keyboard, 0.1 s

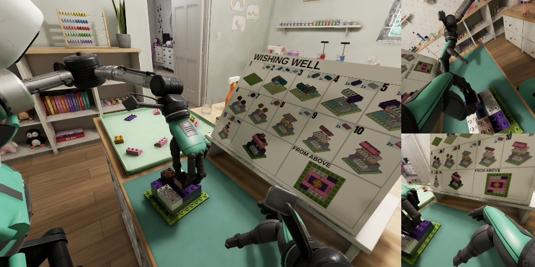R 109 330 232, -49 72 50, 72 0 70, 96, tips 15 -12 123, 21 106 124, 4 106 125, -13 107 122, -28 104 102. L -29 304 335, -7 99 -7, -69 0 72, 26, tips 15 -26 124, 24 -67 125, 6 -67 125, -10 -43 56, -22 -42 51. Camera 393, 2 48 88, 100 -4 0

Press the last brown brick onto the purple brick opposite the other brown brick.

L> d1 f3 s1 x15
